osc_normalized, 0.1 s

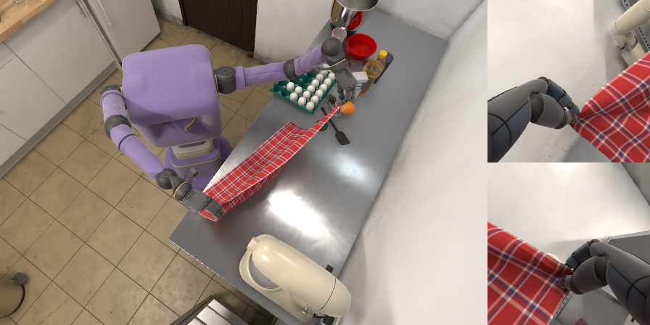R 721 117 1281, 59 51 -63, 47 41 78, 0, tips 18 31 107, 26 45 108, 7 45 108. L 391 672 1287, 35 13 -93, -86 -34 -38, 0, tips 16 -36 106, 26 -42 107, 7 -42 107. Camera 917 150 2161, -37 9 -92, 21 98 1

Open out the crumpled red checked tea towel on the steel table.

[0.042, 0.031, -0.073, 0.015, -0.025, -0.027, 1.00, 0.000, 0.000, 0.000, 0.000, 0.000, 0.000, 0.000, 0.000, 0.000, 0.041, 0.028, -0.066, 0.005, -0.003, 0.011, 1.00, 0.000, 0.000, 0.000, 0.000, 0.000, 0.000, 0.000, 0.000, 0.000]
